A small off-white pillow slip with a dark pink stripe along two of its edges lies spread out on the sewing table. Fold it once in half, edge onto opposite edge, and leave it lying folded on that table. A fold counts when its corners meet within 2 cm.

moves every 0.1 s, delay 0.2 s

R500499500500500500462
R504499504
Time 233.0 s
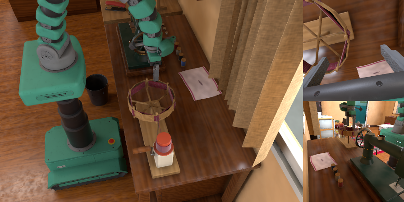C550 R505719479500600500478500598110e465609487

R510499510500499499500
R521498519501499497500
R531498527501498496500
R537500532501498496500
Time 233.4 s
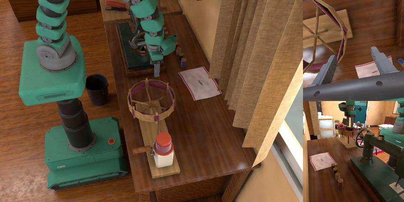C550 R508719482501600500477500597072e466609488

R540503535502498495500
R542507534502498494500
R543512532501497494500
R543520528501497495500
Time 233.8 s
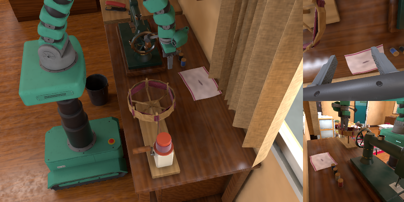C550 R524720496507600502475500597072e475613496

R543524524502498494500
R540530520502498494500
R538533517502498494500
R536537512501498495500
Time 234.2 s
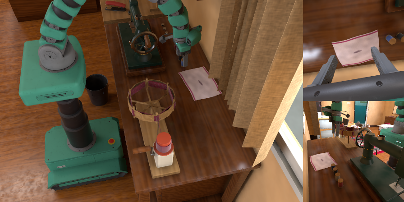C550 R543730508512599504471500596072e488623504

R533541509501498495500
R532542507501498495500
R530540505501499495500
R527534504501499495500
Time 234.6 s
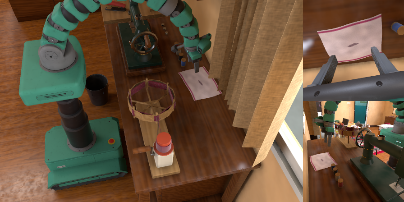C550 R558746513517598506468500595072e501639507

R519526503
R510514501
R503506500500500498500
hold
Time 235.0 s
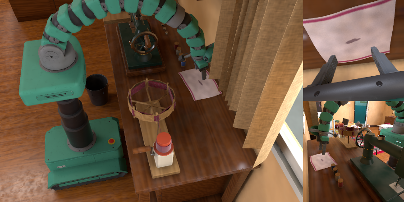C550 R568760515520598507467500594072e509654508

hold
R500498500
hold
hold
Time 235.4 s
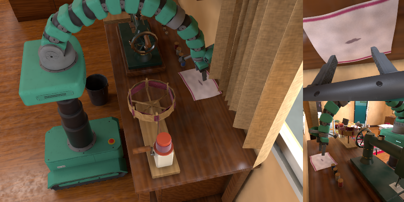C550 R568761515522597507467500594072e510656508

R499497500
hold
hold
hold
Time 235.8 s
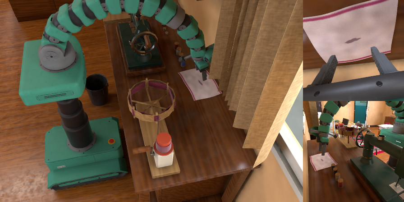C550 R568760515522597507467500594072e509655508

R500508501500500501500
R499518501
R499525502500500501500
R499524501499500501500
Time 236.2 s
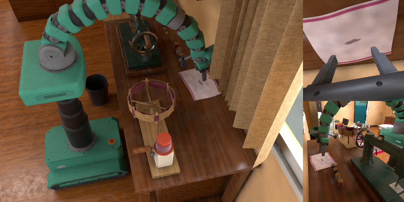C550 R568763515521597507467500594072e510657508

R500520501
R499513500
R499508500
R499507500
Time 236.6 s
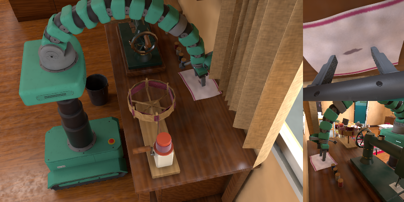C550 R569773516519598506467500594072e513665510

R497504500500500501500
R492500499
R487499497499500502500
R482499496499500504500
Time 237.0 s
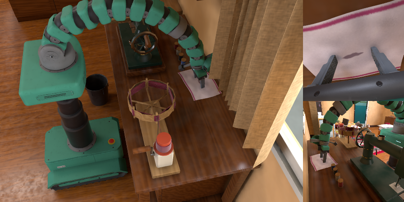C550 R568776515519598507467500594072e513668510

R480500496499500505500
R478500495498500505500
R478500495498500505500
R480499496498500505500
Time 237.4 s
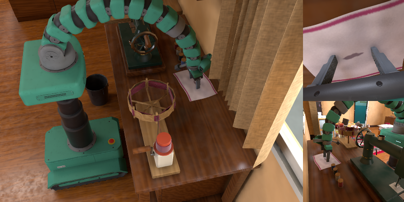C550 R560776514514599505467500594072e512665509

R485499497499500504500
R490499498499500503500
R495499498
hold
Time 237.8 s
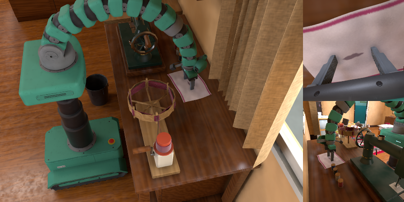C550 R553776512508600503467500594072e510663509

hold
hold
R500497500
R500495500500499500500
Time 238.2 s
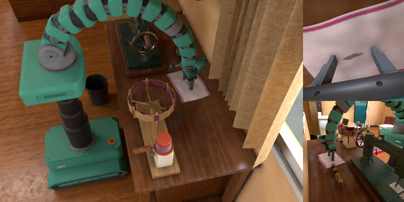C550 R552776512507600502467500594072e510663509

R500495500500498500500
R500497501500497500500
R500501501
R500504500500499500491
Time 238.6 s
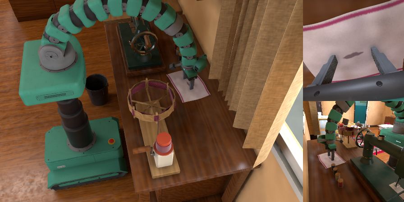C550 R552775512507600502465500594072e510662509

R500503499500500499500
R500500500501500499482
hold
R499500500500500499490
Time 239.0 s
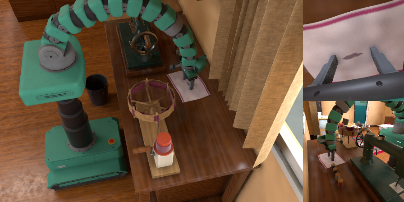C550 R552776512508600503464500593056e510663509

hold
R499500500500500499490
R499500500501500499490
R499500500501500499490
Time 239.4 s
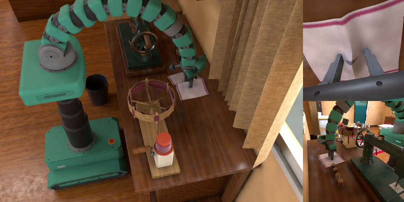C550 R553776512509600503463500593035e510663509

R499500499500500499490
R498500500500500500492
hold
R498500500500500499492
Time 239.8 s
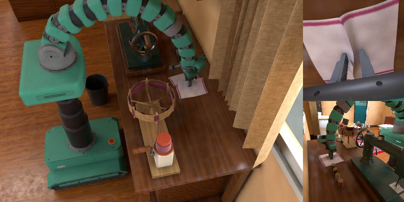C550 R553776512510599504463500593017e509663508

hold
R498500500501500499495
hold
hold
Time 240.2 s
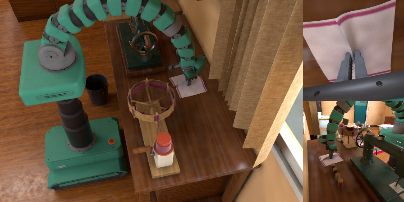C550 R553776512511599504463501593002e509662508

hold
R499500500500500499500
hold
hold
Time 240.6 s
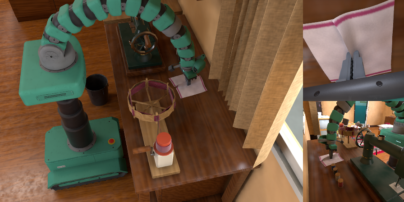C550 R553776512512599505463500593002e509662508

hold
R500493499499501500500
R500485497498501499500
R501478496497500499500
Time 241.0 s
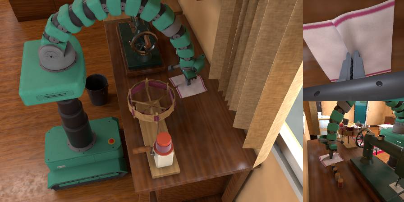C550 R552776512512599504463500593002e509662508

R502476495496500499500
R503474493495500498500
R503472490493500497500
R504473490493500498500
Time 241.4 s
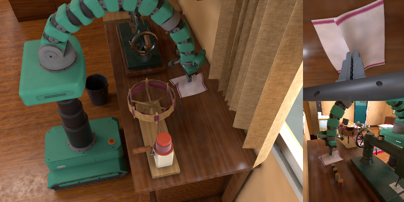C550 R553767510514599499464506593002e507656509

R503478492494500499500
R501487495
hold
hold
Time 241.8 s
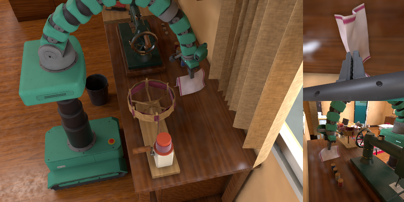C550 R555757507518598491464515592002e503648512

hold
hold
hold
hold
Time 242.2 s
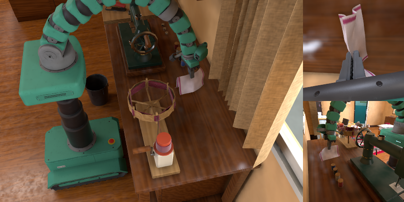C550 R555757507517598491464515592002e503647513

hold
R495497509501500500500
R490496519504500501500
R487497525505500502500
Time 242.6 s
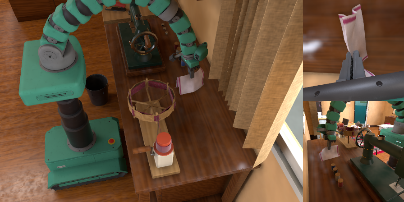C550 R555757507517598491464515592002e503647513

R486500525506500503500
R486504526506500503500
R487507524506500503500
R488511522505500502500
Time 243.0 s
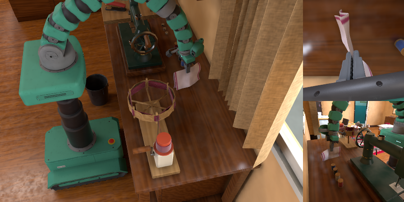C550 R549757517515599498464507593002e501645516

R490514520504500501500
R492517518
R494518515
R495518511
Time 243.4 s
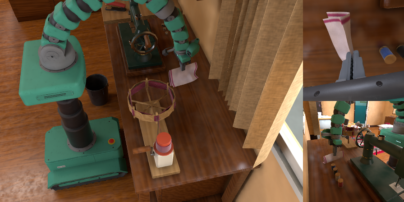C550 R545763527512599504464500593002e501648519

R496517507
R496515505
R497513504500500500524
R498506504
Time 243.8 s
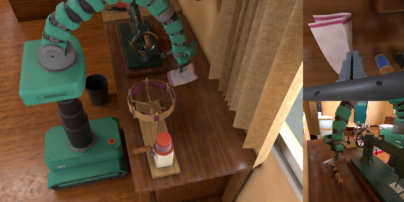C550 R543771531512599504464500593002e503654523

R498499504
R498495505
R497496507
R496497508
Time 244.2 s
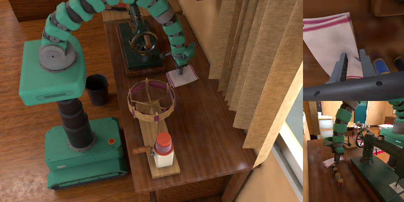C550 R542773533512599504464500593026e503657524

R496498508
R496501508
R496503508
R496503508
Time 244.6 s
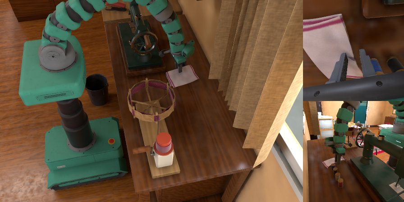C550 R541773536512599504464500593026e502656527

R496502507
R497501504
hold
hold
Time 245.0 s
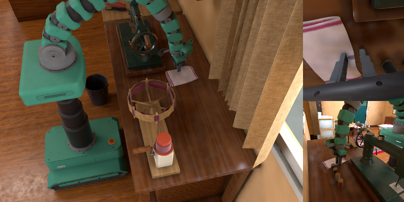C550 R539774539512599504464501593026e502657530

hold
hold
hold
hold
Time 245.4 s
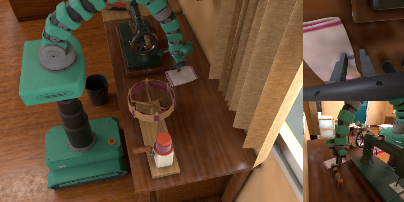C550 R539774539512599504464500593026e502657530

hold
R501491498
R503483495
R504476491
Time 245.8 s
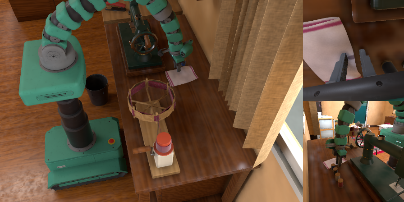C550 R539774539512599504464500593026e502657530

R504475488500500500540
R501475481500500501540
R498476474499500502540
R497475467499500503540
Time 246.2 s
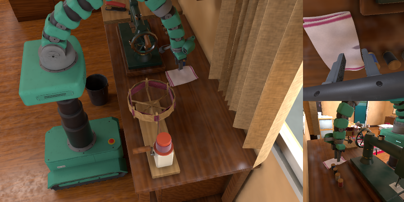C550 R541765535512599504464500593050e500650527

R496475465499500504540
R496476462499500504540
R494476463498500504529
R496477465498500503500
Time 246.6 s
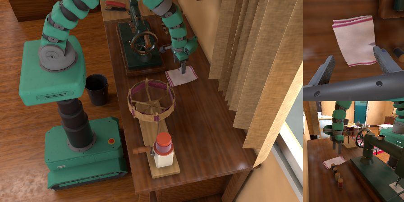C550 R540754521508600503464500593097e498642516

R496479469499500503500
R497485478
R499490486499500501500
hold
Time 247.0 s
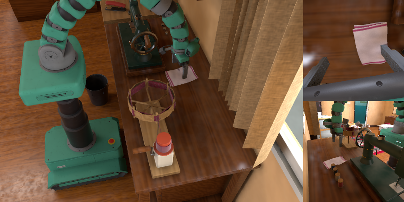C550 R538746507504600502464499593110e495635506

R499498498
hold
hold
R500499500
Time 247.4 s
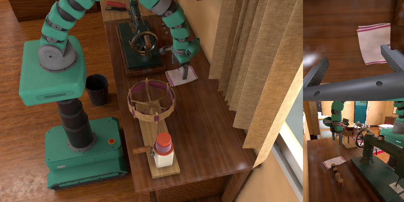C550 R538744505504600501464500593110e495634503

hold
hold
hold
hold
